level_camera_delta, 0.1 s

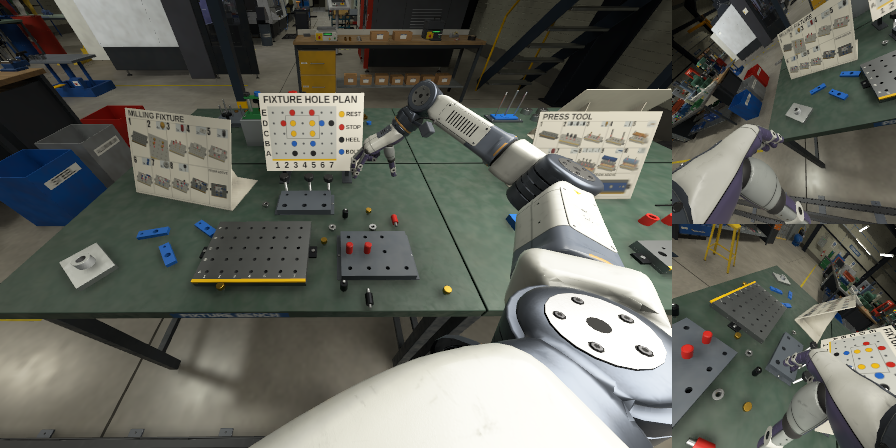R 114 384 574, 0 100 0, -100 0 0, 96, tips 15 -12 123, 24 105 124, 6 106 125, -10 40 71, -22 38 70. L -579 280 24, 0 100 0, 47 0 -88, 96, tips 15 12 123, 21 -106 124, 4 -106 125, -13 -107 122, -28 -104 102. Base. Head -28 47. Camera 1416, 0 73 69, 100 0 0

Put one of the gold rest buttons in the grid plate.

R500500500t500500500i500500500m499500500r500500496l500501491 B500500500
